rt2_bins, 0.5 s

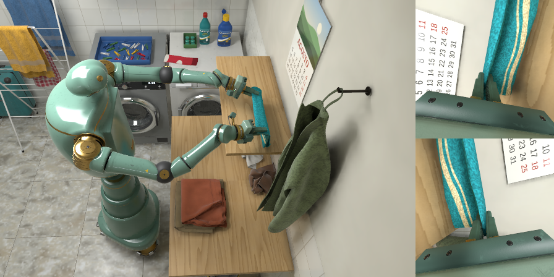R 767 -113 1364, 93 26 -27, 27 4 96, 8. L 770 118 1363, 93 -26 -27, -27 5 -96, 7. Base. Camera 430 -968 2450, 6 60 -80, 100 -6 3

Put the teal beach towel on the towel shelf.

0 93 128 99 128 147 128 239 94 128 99 128 148 127 245 128 128 128
